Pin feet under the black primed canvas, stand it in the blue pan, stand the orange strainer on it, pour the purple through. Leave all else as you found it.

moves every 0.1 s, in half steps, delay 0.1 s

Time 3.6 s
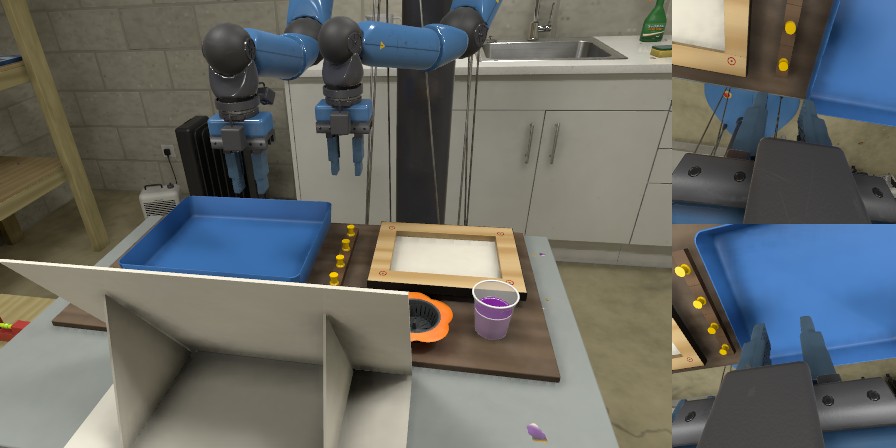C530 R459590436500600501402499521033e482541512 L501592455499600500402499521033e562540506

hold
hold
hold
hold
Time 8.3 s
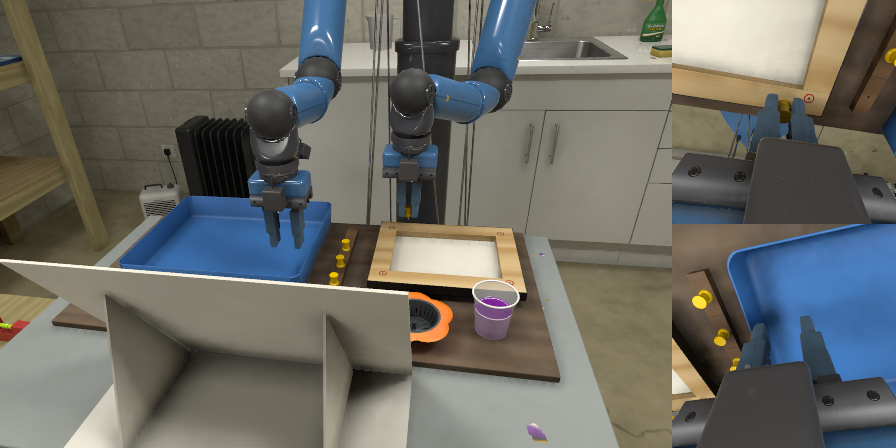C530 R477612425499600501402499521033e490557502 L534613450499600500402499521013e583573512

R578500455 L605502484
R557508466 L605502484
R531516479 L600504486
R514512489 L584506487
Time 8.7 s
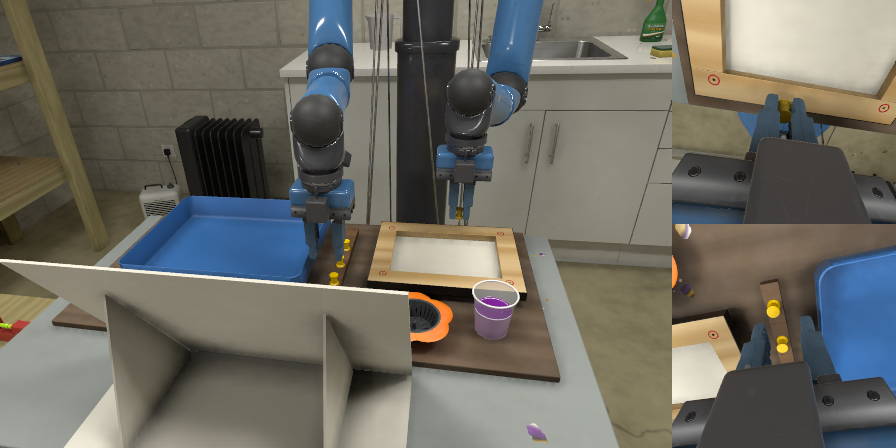C530 R491614416499600501402499521033e495550495 L558613446499600500402499521013e592575516

L566506489
L544510490
L526516495
L512512498
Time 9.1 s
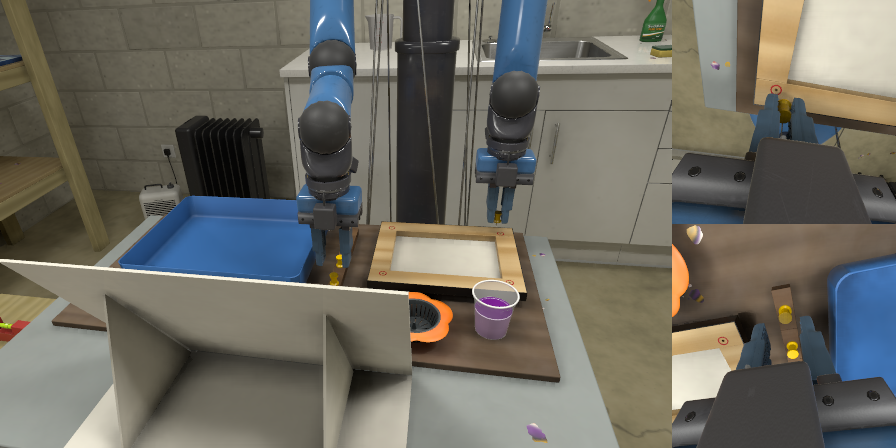C530 R492615415500600500402499521033e495550495 L570616444499600500402499521013e596576517

hold
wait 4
L498498500
R498500502
hold
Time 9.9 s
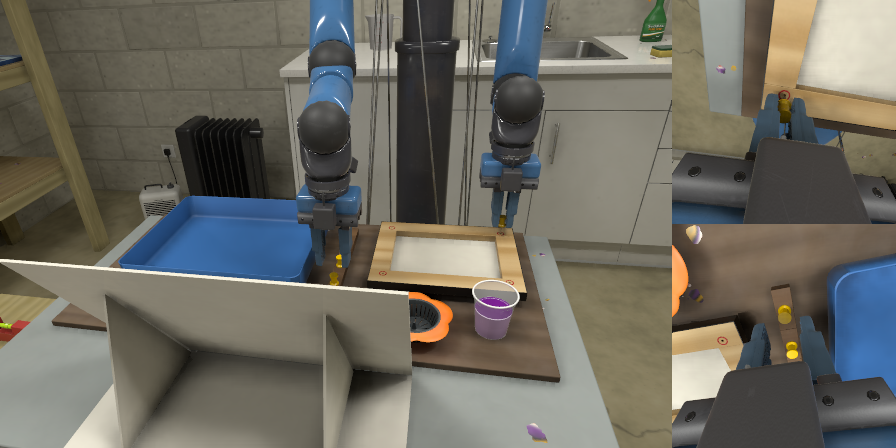C530 R492615415500600500402500521033e495550495 L571616443499600500402499521013e596576517

hold
R500498500 L500500502
R500500500
R500516500 L500498498
R500532500 L500498496
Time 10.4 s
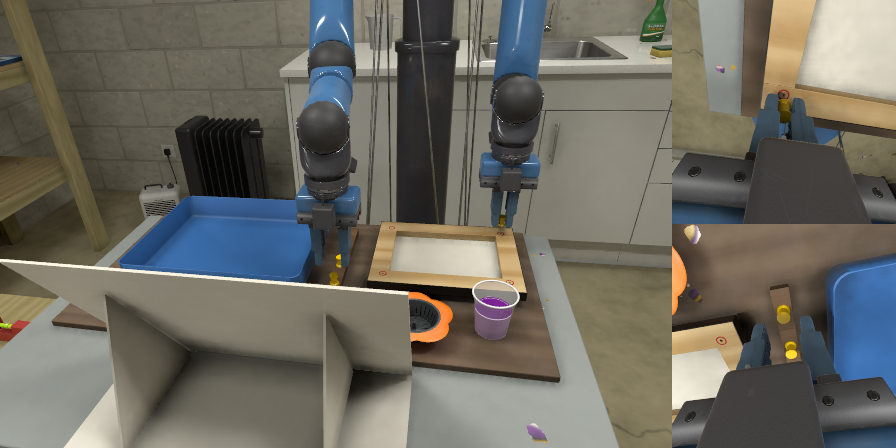C530 R492615416500600500402500521033e495550495 L571617443499600500402499521013e595576517

R500534498
R500530498
R500526500
R500522500498500500467
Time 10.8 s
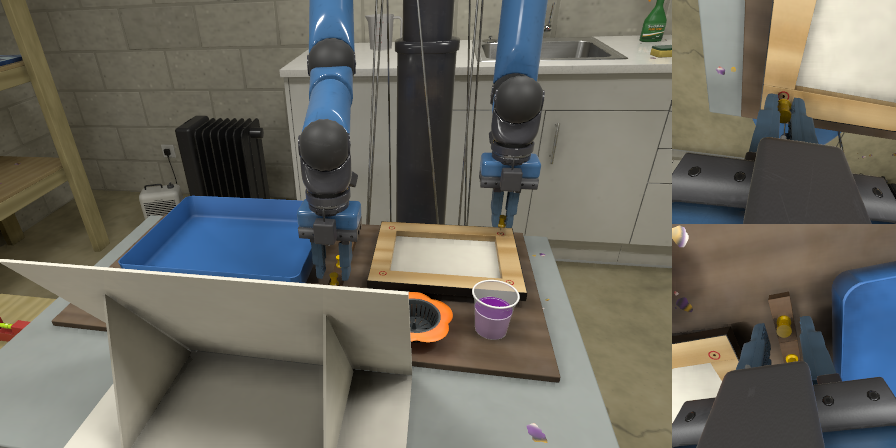C530 R492623415500600501402500521033e495548493 L571616443499600500402499521013e595576516

R500512500
R500504498500500500500
hold
hold
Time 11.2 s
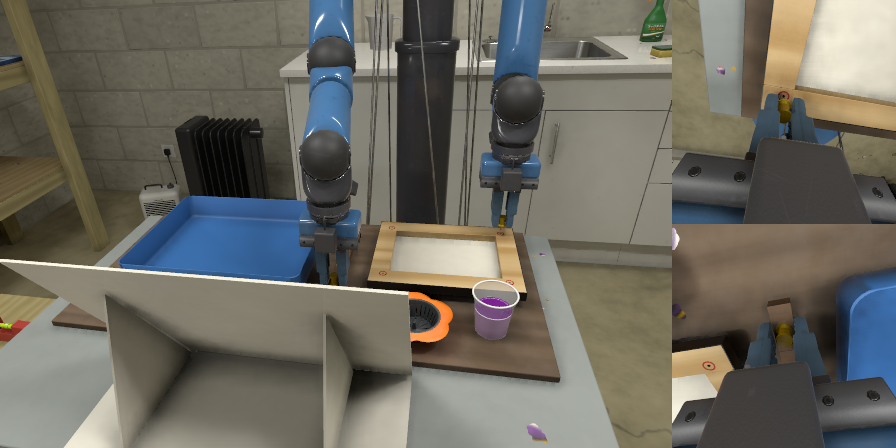C530 R492625415500600500402500521014e495547492 L571616443499600500402499521013e595576517

hold
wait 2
R500498500
R500486500
R500470502
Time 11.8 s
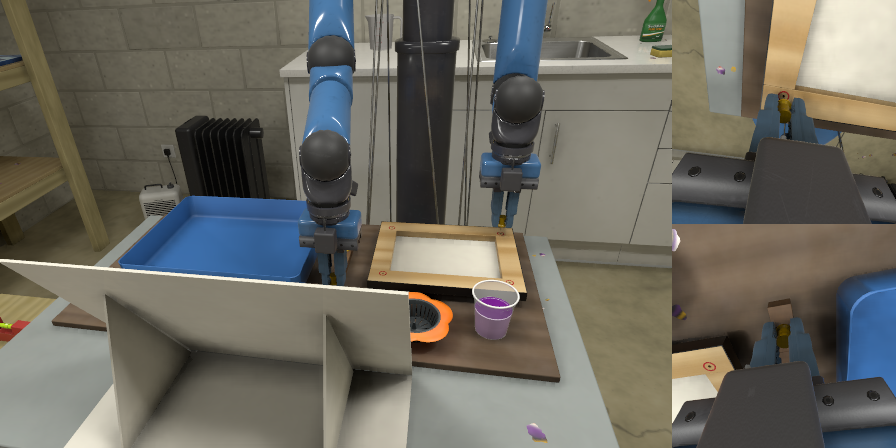C530 R492623415500600500402500521014e495548493 L571616443499600500402499521013e595576517

R508454502
R522446501
R552458500
R578478499
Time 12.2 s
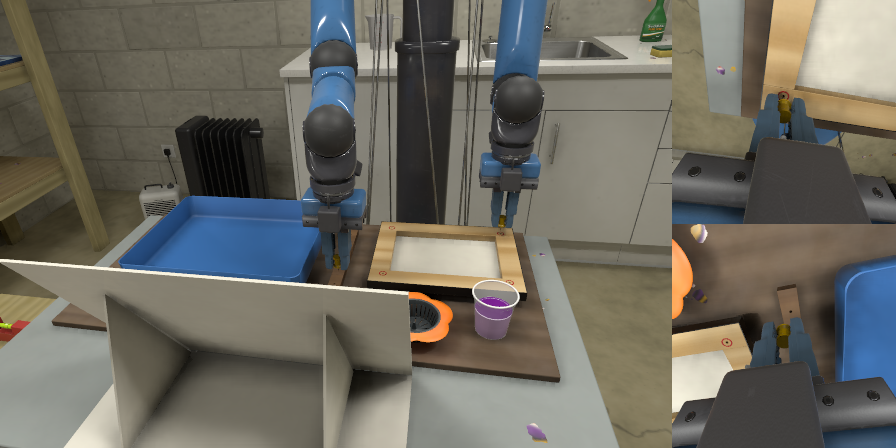C530 R498614415500600500402500521014e498550495 L571616443499600500402499521013e595576516

R578494499 L502500500
R562504501
R538512502
R520514499
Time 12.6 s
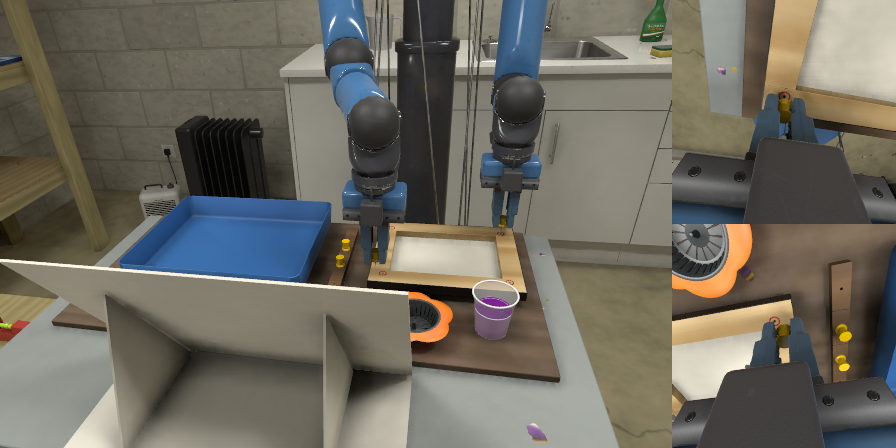C530 R512615415499600501402499521014e504549494 L571616443499600500402499521013e595576517

R508508500
R504502500
hold
hold
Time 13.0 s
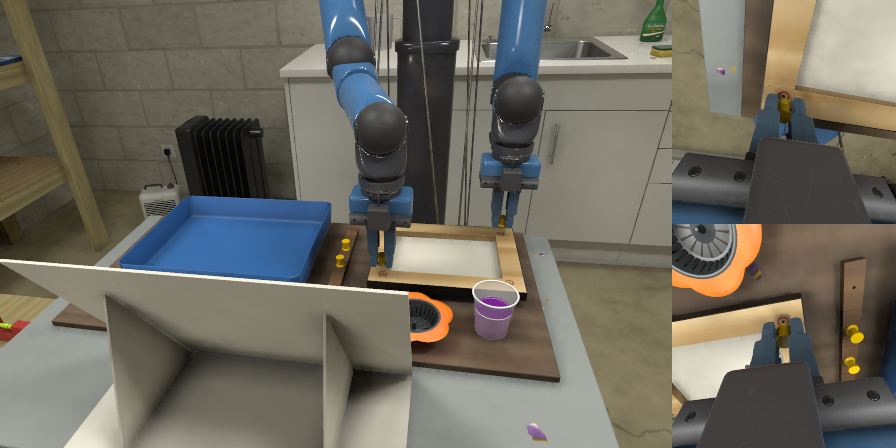C530 R513616415500600500402500521014e504549494 L571616443499600500402499521013e595576517

R500504502 L500502500
R500508502 L500504500
R502510502 L500506500
R502508500 L500508498
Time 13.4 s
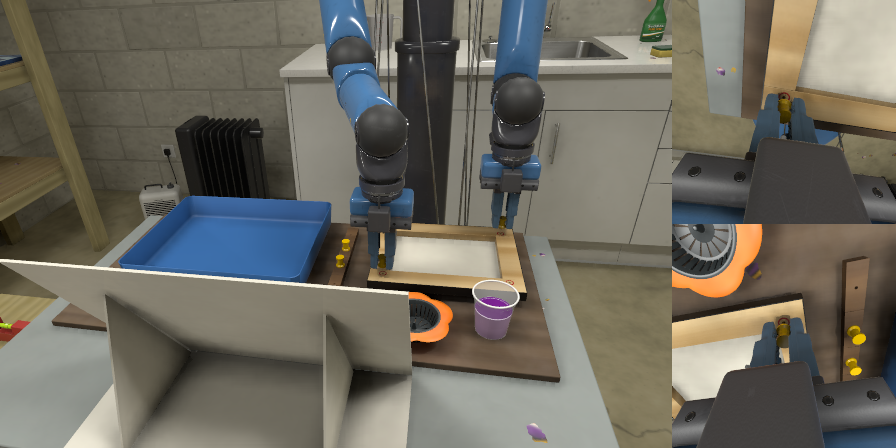C530 R513618415500600500402500521014e505549494 L571618443499600500402499521013e596576517

R500510500 L500510498
R500510500 L500508500
R500510500 L502508500
R500512502 L502510502
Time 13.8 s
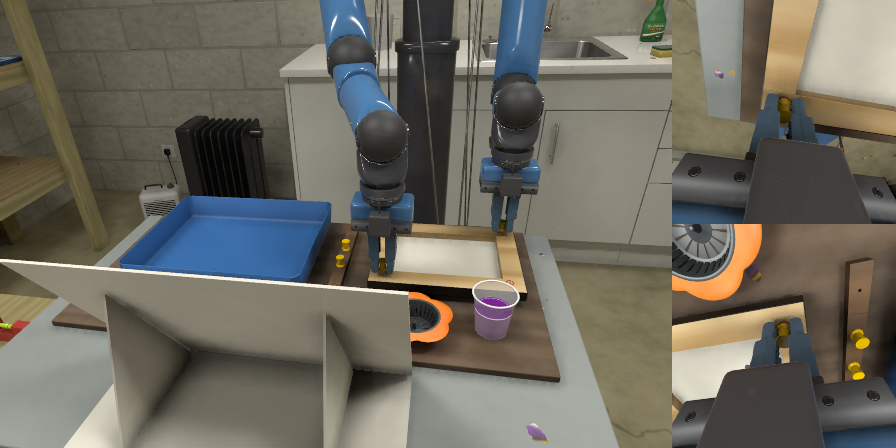C530 R513619415500600500402500521014e505548493 L571619443499600500402499521013e596576517

R500512502
hold
hold
R500514500 L502514500
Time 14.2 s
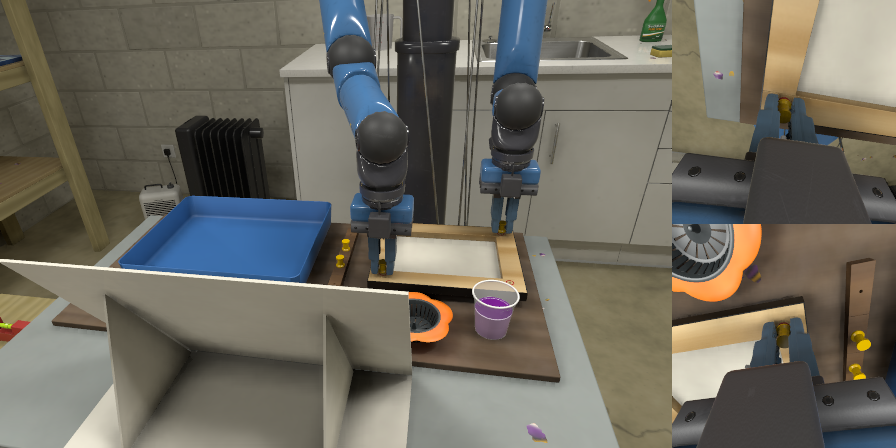C530 R513620415500600500402500521014e505548493 L571619443499600499402499521013e596576517

R500522500 L502520500
R500526502 L502524500
R500530502 L502528500
R500528502 L502526498
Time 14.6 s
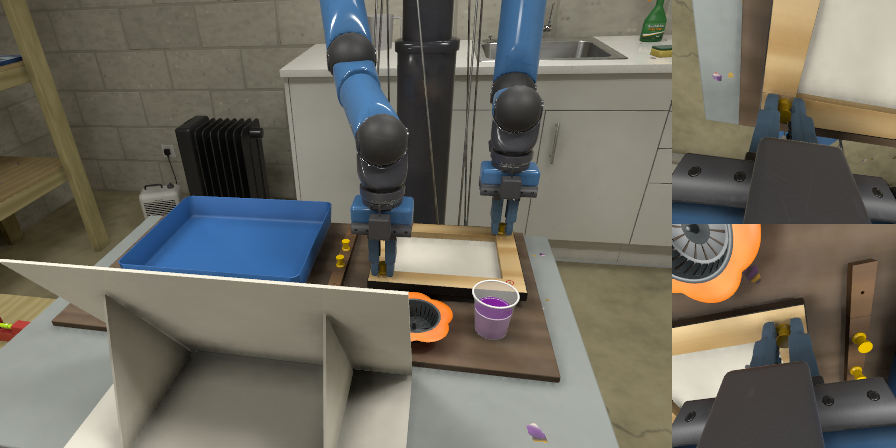C530 R513621415500600499402500521014e505547493 L571621443499600499402499521013e596576517

R500526500 L502524498
hold
hold
hold
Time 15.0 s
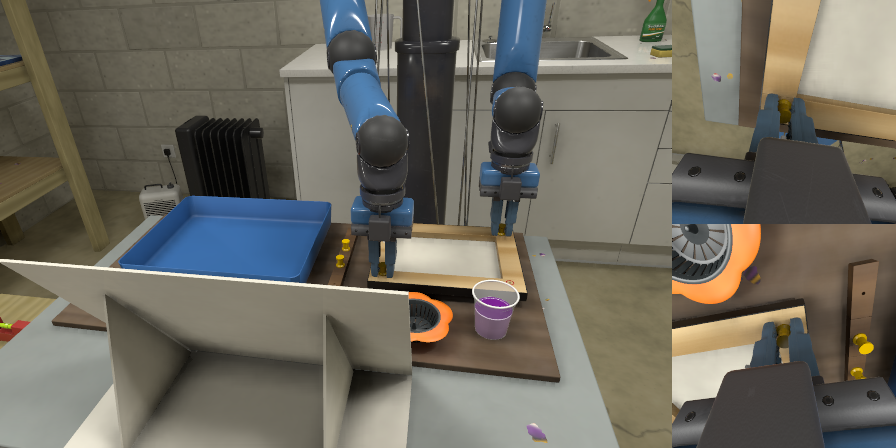C530 R513621415499600499402500521014e505546492 L571621443499600499402499521013e596576517

hold
R500518500 L502518498
R500510500 L502510500
R500502500 L502502500
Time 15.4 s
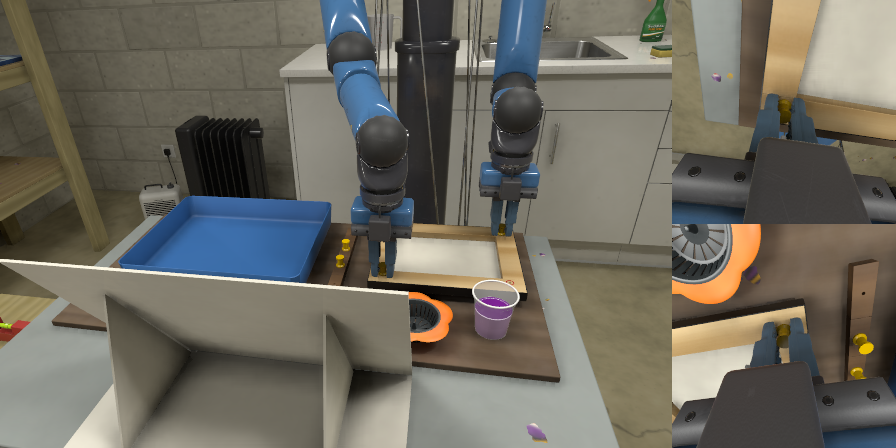C530 R513621415500600500402500521014e505547493 L571621443499600499402499521013e596576517

R500496500 L500496500
R500490500 L500490502
R500486502 L500488502
R500490502 L500492502
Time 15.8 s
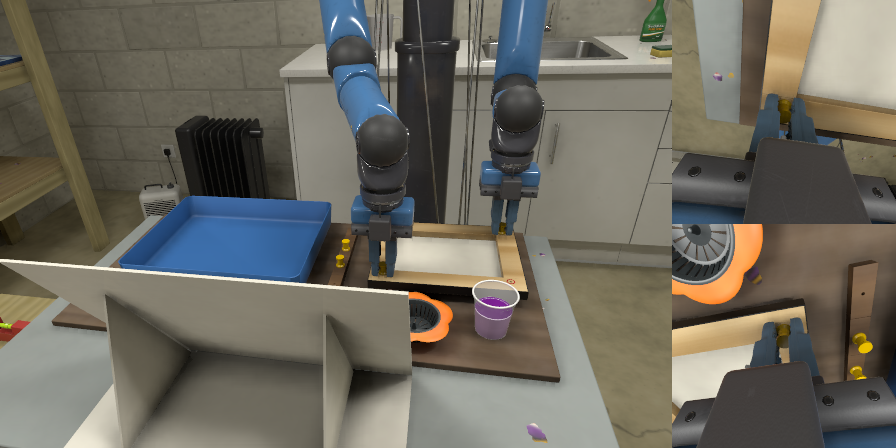C530 R513620415500600500402500521014e505548493 L571620443499600500402499521013e596576517

hold
hold
L500500500
hold
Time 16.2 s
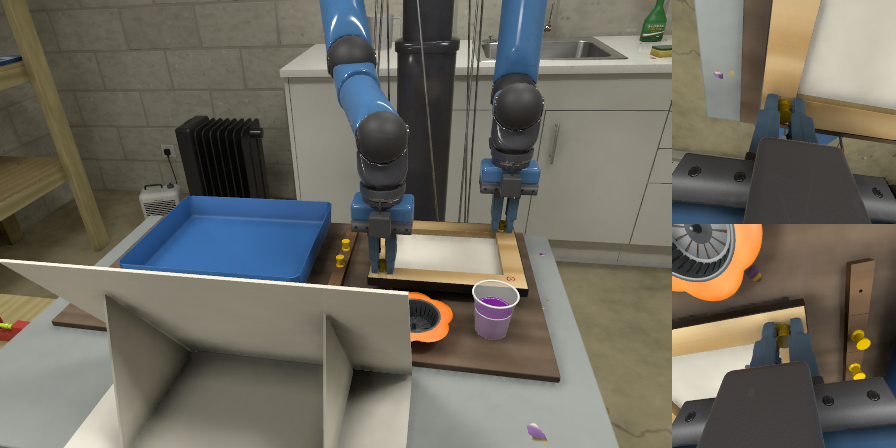C530 R513619415500600500402500521014e505548493 L571619443499600500402499521013e596576517

hold
R500502502 L500502502
R500506502 L500506500
R500508502 L500508500
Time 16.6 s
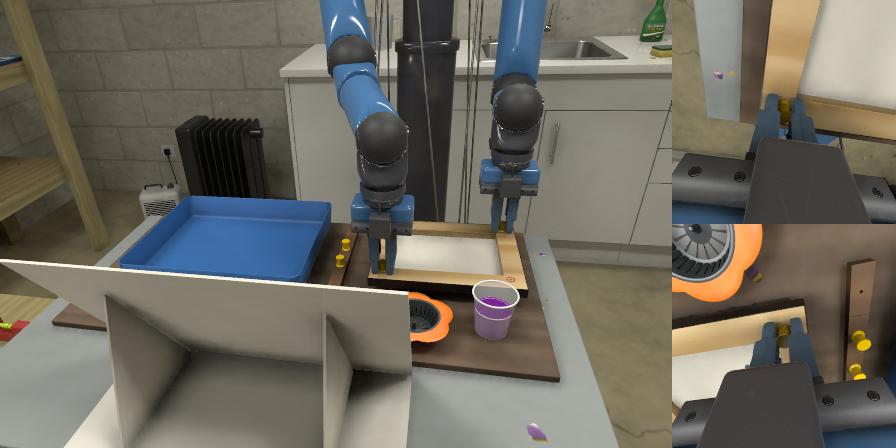C530 R513620415500600500402500521014e505548493 L571620443499600500402499521013e596576517

R500508502500500500519 L500506498500500500519
R500506502 L500504500
R500504502 L500502500
hold
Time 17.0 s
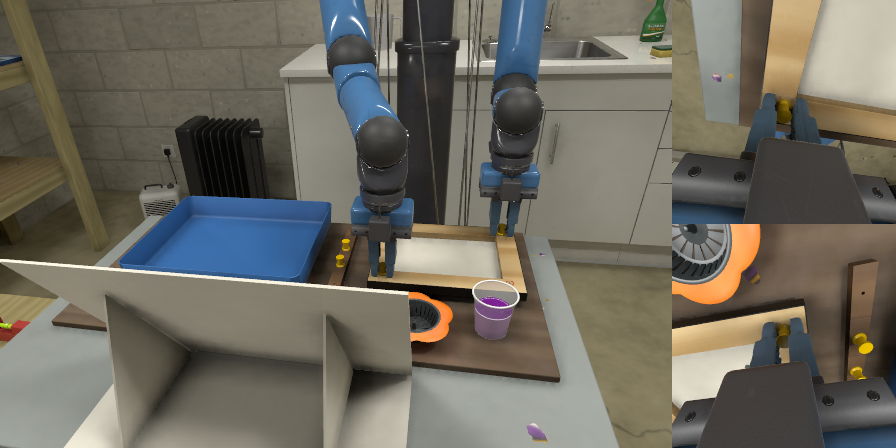C530 R513621415499600500402499521014e505548493 L571621443499600500402499521032e596576517

hold
hold
R500498500 L500498500
R502480500 L500482500
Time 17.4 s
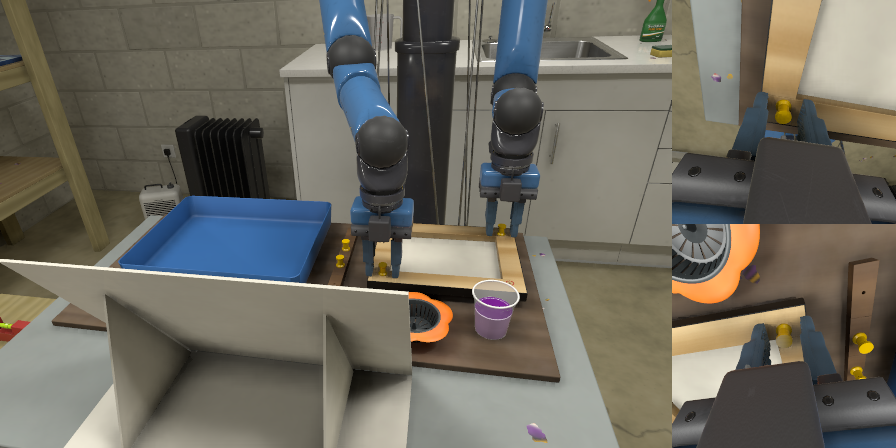C530 R513621416500600500402500521033e505548493 L571621443499600500402499521032e596576517

R500460504 L496466500
R478456511 L480460501
R449462520 L460464502
R421480531 L432480501
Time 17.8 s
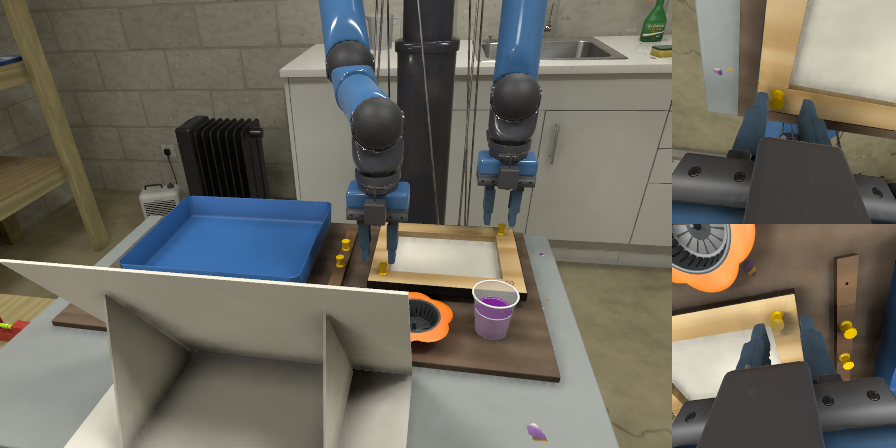C530 R508613418500600500402500521033e502553497 L567613443499600500402499521032e594575514

R403494538 L408494502
R400500540 L398500502
R404500540 L400498500
R403502538 L402500498
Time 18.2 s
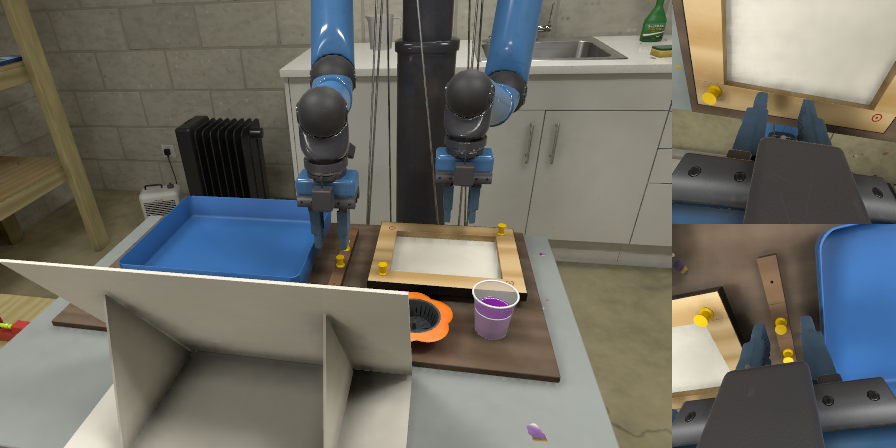C530 R486612426500600500402500521033e493560506 L545612443500600500402500521032e585572509

R401504538 L402504496
R402502540 L402506494
R405498538 L402504492
R425498527 L402502496
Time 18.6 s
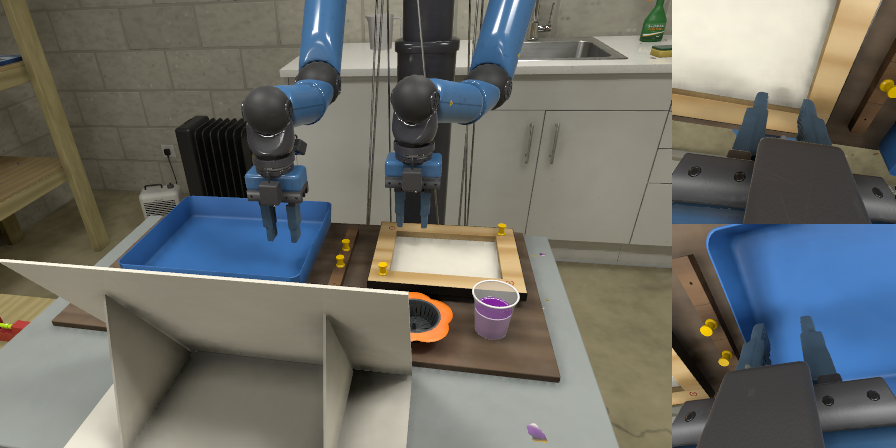C530 R465612435500600500402500521033e484563511 L523614441500600500402500521032e573566502

R451500518 L404500500
R476498509 L408500502
R494498502 L416502501
L438506499
